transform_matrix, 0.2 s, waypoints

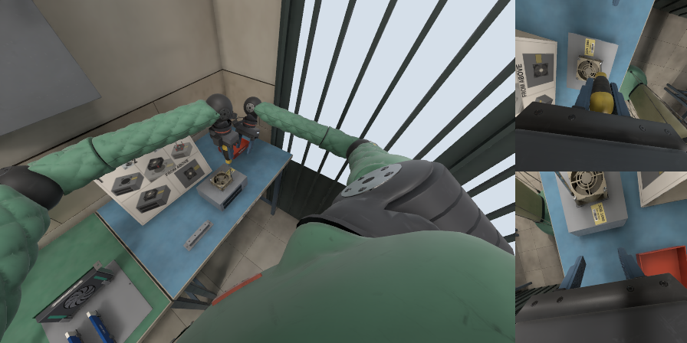R 684 -402 163, -12 41 -91, 96 28 0, 60. L 607 -274 261, 0 0 -100, -96 -28 0, 29. Base. Head -38 50. Camera 126 -55 769, 50 -39 -77, -62 -79 0
right matrix: -0.257 0.959 -0.117 0.684 0.869 0.282 0.407 -0.402 0.424 0.003 -0.906 0.163; gripper: 0.060
left matrix: 0.276 -0.961 -0.002 0.607 -0.961 -0.276 -0.002 -0.274 0.001 0.002 -1.000 0.261; gripper: 0.029
base: 0.000 0.000 0.000
head: -0.664 0.872

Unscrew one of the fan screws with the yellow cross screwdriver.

left matrix: -0.190 -0.982 -0.003 0.606 -0.982 0.190 0.000 -0.275 0.000 0.003 -1.000 0.261; gripper: 0.000
